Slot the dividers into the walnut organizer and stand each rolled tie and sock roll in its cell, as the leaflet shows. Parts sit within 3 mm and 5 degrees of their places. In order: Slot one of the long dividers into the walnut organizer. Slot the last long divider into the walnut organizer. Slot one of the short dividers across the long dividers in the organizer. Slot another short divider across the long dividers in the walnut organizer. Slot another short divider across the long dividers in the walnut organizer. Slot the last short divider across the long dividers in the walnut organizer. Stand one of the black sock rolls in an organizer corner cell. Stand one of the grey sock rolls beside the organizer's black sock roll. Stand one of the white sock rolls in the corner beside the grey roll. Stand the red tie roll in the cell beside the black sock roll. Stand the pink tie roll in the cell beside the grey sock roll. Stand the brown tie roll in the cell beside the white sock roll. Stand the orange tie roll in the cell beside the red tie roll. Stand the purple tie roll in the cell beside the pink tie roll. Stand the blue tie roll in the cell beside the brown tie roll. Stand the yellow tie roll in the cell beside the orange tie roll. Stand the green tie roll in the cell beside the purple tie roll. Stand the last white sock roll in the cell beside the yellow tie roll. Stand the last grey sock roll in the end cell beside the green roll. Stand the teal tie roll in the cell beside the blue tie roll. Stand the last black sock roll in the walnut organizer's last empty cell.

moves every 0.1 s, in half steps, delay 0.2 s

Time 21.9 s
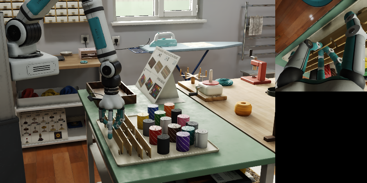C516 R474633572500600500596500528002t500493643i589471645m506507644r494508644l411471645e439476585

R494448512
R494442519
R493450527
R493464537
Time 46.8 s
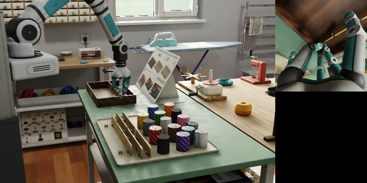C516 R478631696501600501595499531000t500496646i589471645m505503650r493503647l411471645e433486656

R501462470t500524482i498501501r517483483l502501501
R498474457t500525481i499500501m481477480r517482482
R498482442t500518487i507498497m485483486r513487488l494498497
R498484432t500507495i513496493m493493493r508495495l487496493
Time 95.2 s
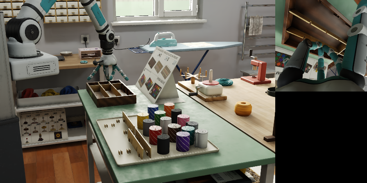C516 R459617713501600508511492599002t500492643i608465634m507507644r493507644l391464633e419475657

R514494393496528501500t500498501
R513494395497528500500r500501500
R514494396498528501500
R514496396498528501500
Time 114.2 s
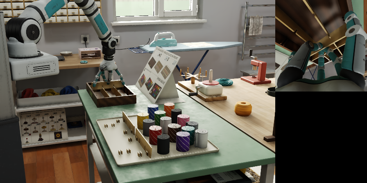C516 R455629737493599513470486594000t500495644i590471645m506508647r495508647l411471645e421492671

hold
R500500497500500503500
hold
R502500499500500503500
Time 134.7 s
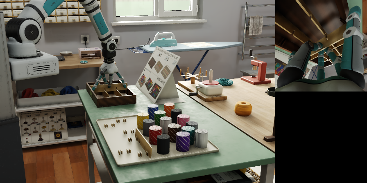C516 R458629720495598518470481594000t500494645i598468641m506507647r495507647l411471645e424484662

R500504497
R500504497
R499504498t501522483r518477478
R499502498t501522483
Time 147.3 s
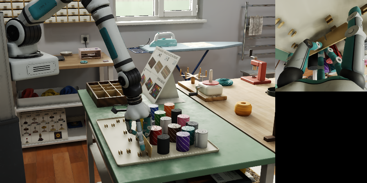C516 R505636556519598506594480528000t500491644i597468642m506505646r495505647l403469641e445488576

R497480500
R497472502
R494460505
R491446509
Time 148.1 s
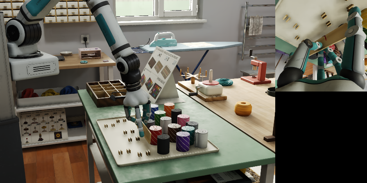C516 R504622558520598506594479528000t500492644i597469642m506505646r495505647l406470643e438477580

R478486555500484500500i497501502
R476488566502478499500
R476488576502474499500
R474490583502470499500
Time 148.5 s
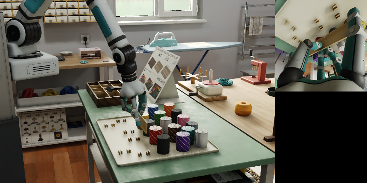C516 R500616568520598507592479533000t500491644i595469643m506505646r495505647l406470643e434471585

R474490590502470499500
R473490596502470499500
R471492597502470499500
R471494597502470499500
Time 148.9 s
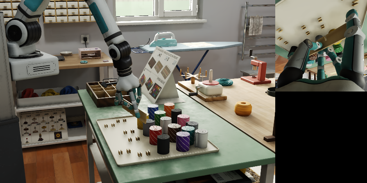C516 R494614585519598511583478551000t500491644i593470644m505505646r495505647l406470643e431467593

R474496598502470499500
R477496595502470499500
R477496591502470499500
R478496585503470498500
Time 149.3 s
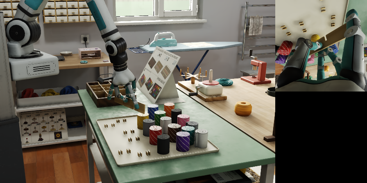C516 R488613607516597515569477569000t500491644i593470644m505505646r495505647l406470643e428464602

R476498584504470499500t500519487r517480479
R479498584503470500500
R481500583502470499500m482480480
R481502583502470499500
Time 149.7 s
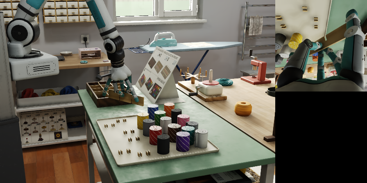C516 R483613626513597520552476582000t500491644i593470644m505505646r495505647l406470643e427462611

R481502583503470500500
R481502583504470499500
R480504581503472498500
R481504580502470499500
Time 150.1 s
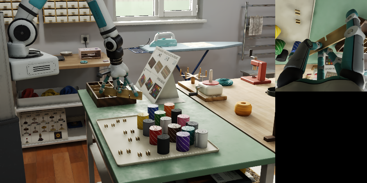C516 R479614645509597523532476592000t500491644i593470644m505505646r495504646l406470643e427463619

R483506582503470500500
R483506582503470500500
R483508582503470500500
R481508580504470499500
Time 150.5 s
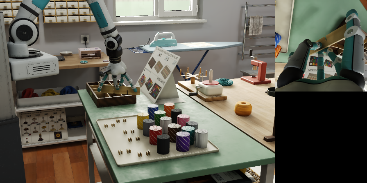C516 R474615663504597525511474596000t500491644i593470644m505505646r495504646l406470643e427465628

R480508578504472499500
R479510577502472499500
R479512574502470499500
R479516570503474500500
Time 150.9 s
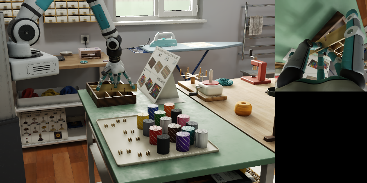C516 R470618681498596527489473596000t500491644i593470644m505505646r495504646l406470643e428469637

R481522563503482500500
R483522552503490500500
R486516539
R492510526
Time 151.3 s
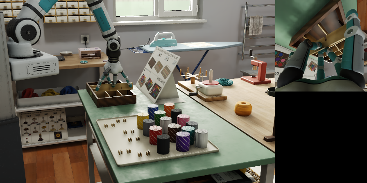C516 R465622697493596527472472592000t500491644i593470644m505505646r495504646l406470643e428475647

Rt499519487m482480479r517481481
hold
hold
R499498498
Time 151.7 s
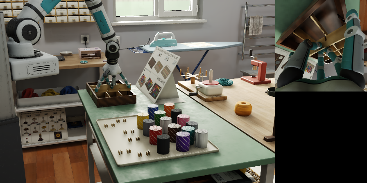C516 R463625703492596527470472591000t500491644i593470644m505505646r495504646l406470643e428478651

hold
hold
R501498494
hold
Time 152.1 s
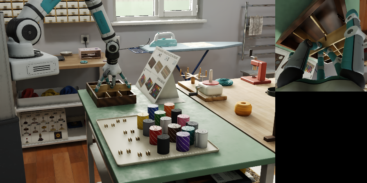C516 R463625703492596528470472591000t500491644i593470644m505505646r495504646l406470643e428477651

hold
hold
R497500500499500498500
R496500501496500498500
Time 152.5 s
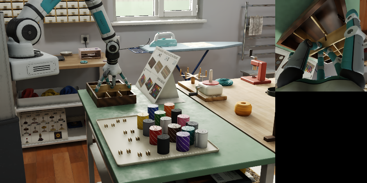C516 R463625703492596528470471591000t500491644i593470644m505505646r495504646l406470643e428477651

R494502499495498496500
R496504498494498495500
R499504498493498493500
R500504500494498495500t499519487m481480478
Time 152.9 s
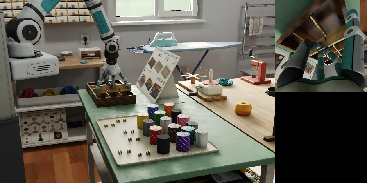C516 R463626703494597525469475592000t500491644i593470644m505505646r495504646l406470643e428477652

R499502498495500496500
R498502497496500498500
hold
hold
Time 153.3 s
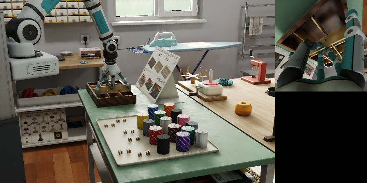C516 R463627703498598520467480592000t500491644i593470644m505505646r495504646l406470643e426478653

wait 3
R500498497497500500500
hold
R500500497
R499502496500498500500
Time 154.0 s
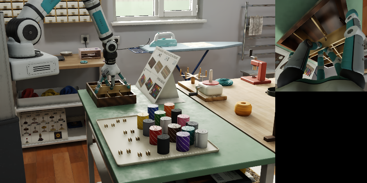C516 R463627703498598519467482593000t500491644i593470644m505505646r495504646l406470643e426478654

R499502496
R499502498
R499504498t499519487
R499504498t499519487
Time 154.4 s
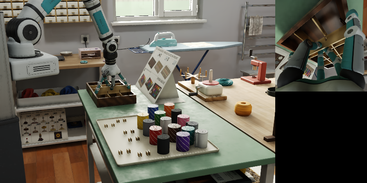C516 R463627703498598518466482592000t500491644i593470644m505505646r495504646l406470643e426479654

R500502497t499519487
R500502497t499519487
R500502497t499519487
Rt499519487
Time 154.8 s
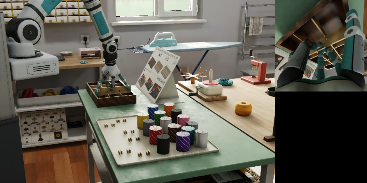C516 R463629703498598518466482592000t500491644i593470644m505505646r495504646l406470643e427479655

Rt499519487
Rt499519487
Rt499519487
Rt499519487
Rt499519487
Rt498519487
Rt498519487
Rt498519487
R499502496t498519487
Rt498519487
R499502498t498519487
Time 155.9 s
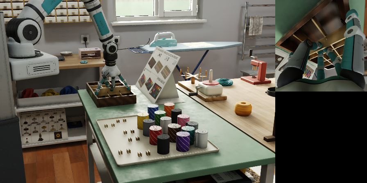C516 R463629703498598518466482592000t500491644i593470644m505505646r495504646l406470643e427480655

R499502498t498519487
R499504498t498519487
R499502496t498519487m481480477
Rt498519487
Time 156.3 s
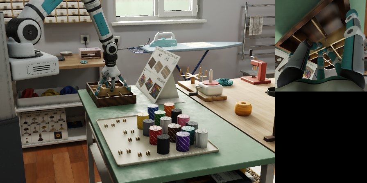C516 R463630703498598518466482592000t500491644i593470644m505505646r495504646l406470643e427480655

Rt498519487r518482482
Rt498519487m481480478
Rt498519487
Rt498519487
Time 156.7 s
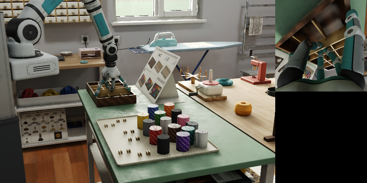C516 R463631703498598518466482592000t500491644i593470644m505505645r494504646l406470643e428481655

Rt498519487r518482481
Rt498519487
Rt498519487
Rt499510494m489489490r510490492
Rt500501500m500499500r500499500
Rt500499500m500501500r500501500
Rm500500499r500500499
Rt500500499m500500499r500500499
Rt500500499m500500499r500500499
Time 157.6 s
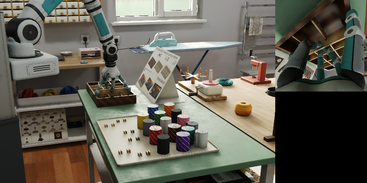C516 R463631703498598518466482592004t500489645i593470644m507507647r493506648l406470643e428481655

Rt500497499m501502499r499502499
Rt500496499
Rt500497500
Rt500498501i510497494m502504500r498505500l491497494
Rt500499502i511497493m502504501l487495490
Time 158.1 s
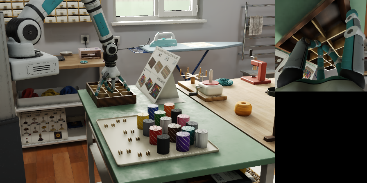C516 R463631703498598518466482592009t500485644i593470644m508508645r492507646l406470643e428481655

Ri509497493r499504501l487496490
Ri510497491m501502501l490497492
Ri510497491l493498494
Rr500501500
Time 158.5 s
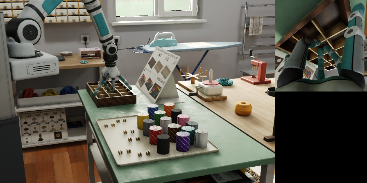C516 R463631703498598518466482592015t500484646i602467639m509512646r491512647l393465634e428481655

Ri508497493
hold
Ri506498495
Ri502499498
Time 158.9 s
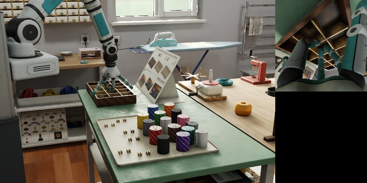C516 R463631703498598518466482592016t500484646i609465633m510512646r491513647l388464630e428481655

R501488494500502500500l499500499
R503470488i501500499
R506454474496508501500t500498501m501503501r499502500
R512446459490518500500
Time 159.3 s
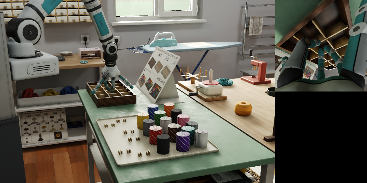C516 R463629702498598518467482593016t500484646i612463630m510512646r490513647l388464629e427480655

R519446444487524499500t500496500m502503500r498503500
R524452434486526501500t500494500i502499498m504505500r496505500
R527460428486524501500t500498500m501502500r498502500
R529472425486522501500t500496500m503504500r497503500
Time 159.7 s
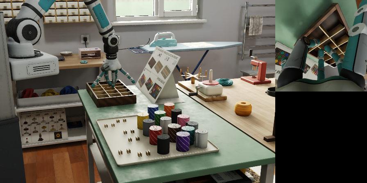C516 R466618693500599511480489597022t500481647i611464631m511515647r489515647l387464629e424472648

R527484431487518502500t500498500
R522492445491514501500t500495500m503505500r497505500
R516496464496510501500t500493500m505506500r496507500
Rt500492500m505506500r495507500
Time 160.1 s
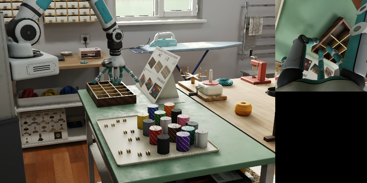C516 R472613678500600502495498600032t500476647i613463629m514519647r486519647l387464629e424468641

R499498496497500500500
Rm502503500
hold
hold
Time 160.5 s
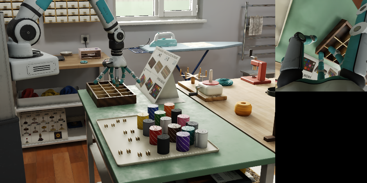C516 R474613675500600500498500600048t500468647i613463629m519525647r481526647l387464629e424468640

R500498497t500497501i498501501m502503501r498502501l501500501
Rt500483504i492503506m509513504r490513504l508502506
Rt500464505i483505512m521530505r479530505l517505513
Rt500455500i480507512m528539500r472539500l523507515
Rt500463496i484505508m524533496r476533496l520506512
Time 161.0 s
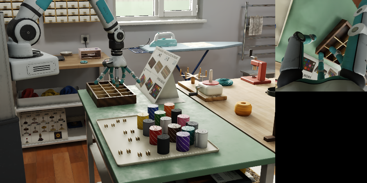C516 R474613675500600500498500600059t500462648i608465633m522530648r478530648l389464631e424468640

Rt500478495
Rt500488497
Ri499500500r498503498l502501501
Rm501501499
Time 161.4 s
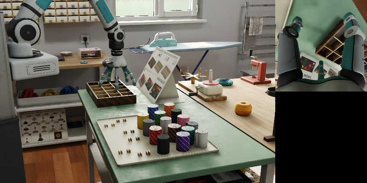C516 R474613675500600500498500600157t500414648i587472646m551570648r449570648l412471646e424468640

Rt500501500
R502498486500502500500t500506500i497501500m498498499r502498500l504501500
R508496467500508500500t500509500i493502500m496495500r504495500l507502500
R519494442501516502500t500510500i491503500m495492500r506492500l509503500
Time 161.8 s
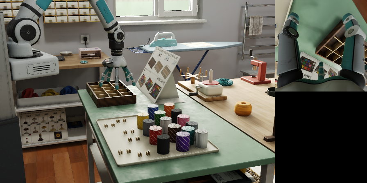C516 R474613675500600500498500600158t500409647i586472646m553573647r447573647l414472647e424468640

R526492417501522502500t500510500i490503500m494492500r506492500l509503500
R532492401500524500500t500508500i490503500m494492500r506492500l510503500
R535492398499526498500t500506500i490503500m494492500r506492500l510503500
R535492398499526498500t500505500i490503500m494491500r506491500l510504500
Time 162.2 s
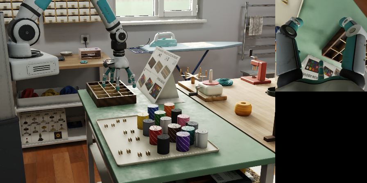C516 R478612664499600500509500600142t500421647i575475647m547564647r454564647l424475647e426467634

R533494399500526500500t500505500i490504500m494491500r506491500l510504500
R533496399500526500500t500506500i489504500m494491500r506491500l510504500
R535498401497526500500t500507500i489504500m493491500r507491500l511503500
R533500402497526500500t500508500i489503500m493491500r507491500l511503500
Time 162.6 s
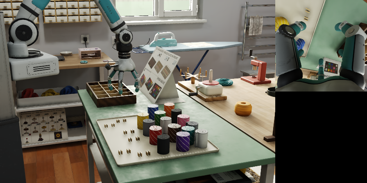C516 R486611642500600501528499596120t500429647i563479647m539554647r461554647l437480647e429466623

R533500402499524498500t500509500i489503500m493491500r507491500l511503500
R533498402499524498500t500509500i489504500m493491500r507491500l511504500
R531498399498526501500t500508500i489504500m493491500r507490500l511504500
R531500399498526501500t500509500i495502500m497495500r503496500l505502500
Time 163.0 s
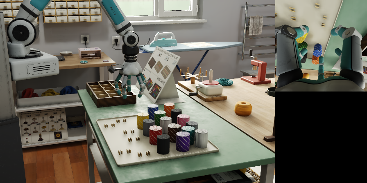C516 R494611621500600501546499589096t500439647i550484647m531543647r469543647l449483647e433467613

R533502399499526498500t500510500i495501500m497495500r503496500l505502500
R533504399499526498500t500511500r502497500
R532504398499526498500t500506500
R531506399498526501500t500505500
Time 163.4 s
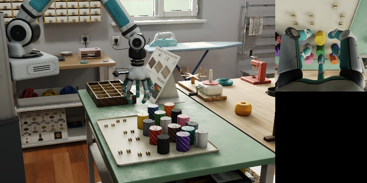C516 R501611599500600501562500578075t500450647i541487647m526535647r474535647l458487647e437470603

R531508399498526501500
R533510402499526498500
R534510404499526498500
R537510407499524498500
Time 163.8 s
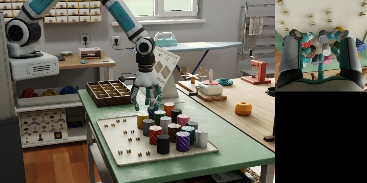C516 R509613577499600501576500564066t500458647i539487647m524533647r476533647l461488647e441476593

R538512409499524498500
R538518416499518498500
R535526425497508500500
R528528440
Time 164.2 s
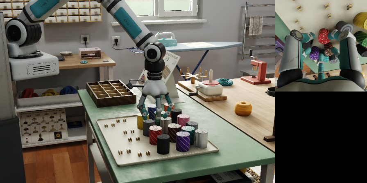C516 R518616557500600501587500549066t500459647i539487647m524533647r476533647l461488647e446485582

R521524458499500498500
R512514476
R506504491
hold
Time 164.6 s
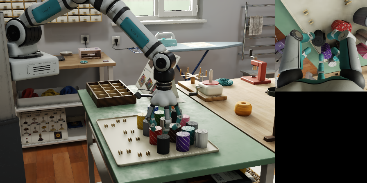C516 R525622543499600500589501546066t500459647i539487647m524533647r476533647l461488647e451497576

hold
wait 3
R497496502
hold
hold
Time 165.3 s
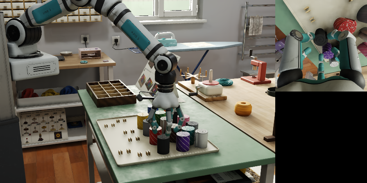C516 R526623542500600500589500546066t500459647i539487647m524533647r476533647l461488647e452498575

hold
R496500501
R494504499
R492508499
R492510499
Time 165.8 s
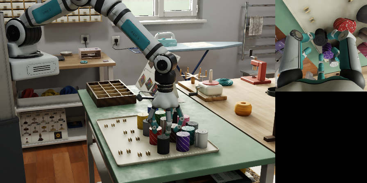C516 R525623542500600500589500546066t500459647i539487647m524533647r476533647l461488647e451498575

R493510500
R494508499
R494508499
R494510499
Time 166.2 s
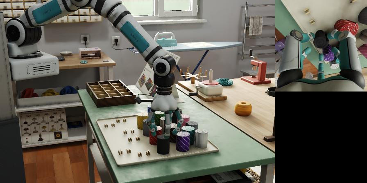C516 R524625542500600500589500546066t500459647i539487647m524533647r476533647l461488647e452499575

R496510501
R497508500
R498508501
R497510500
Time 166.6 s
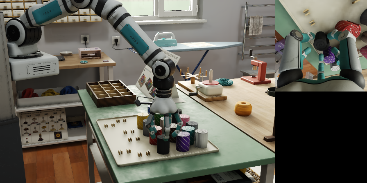C516 R524628542500600500589500546066t500459647i539487647m524533647r476533647l461488647e452500574

R497508500
R497508500
R498508501
R498508501
